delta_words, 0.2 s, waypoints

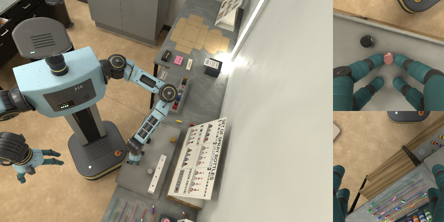R -370 799 190, 0 100 0, 85 0 52, 112, tips 19 -66 131, 19 66 131, -19 66 131, -19 -66 131. L -35 1178 349, 0 100 0, 9 0 100, 12, tips 18 14 132, 19 -14 131, -19 -14 131, -19 14 131. Base. Camera 1198, 11 86 50, 99 -13 0

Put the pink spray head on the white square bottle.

R near 1 L down 2 near 1 tipaway 0 close 12t500492497i500510496m500510496r500490496 B500500500
